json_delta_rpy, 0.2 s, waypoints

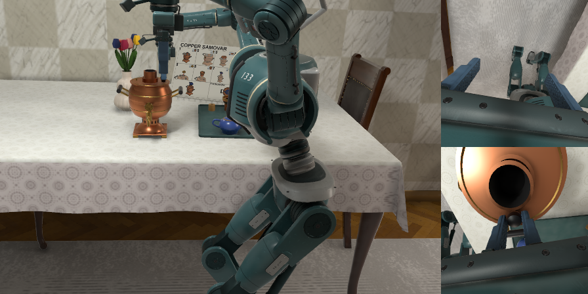R 363 -522 1023, 0 1 -100, 6 -100 -1, 25. L 351 224 1230, 0 0 -100, 0 -100 0, 110. Base. Camera 334 1353 1466, -11 -92 -37, -99 9 5

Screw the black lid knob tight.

{"right": {"position": {"x": 0.8, "y": -0.7, "z": 0.0}, "rotation": {"roll": 0.0, "pitch": -0.1, "yaw": -0.8}, "grip": 0.20}, "left": {"position": {"x": 0.2, "y": -0.2, "z": 0.0}}, "base": {"forward": 0.1, "left": 0.1, "turn_left": 0.0}}
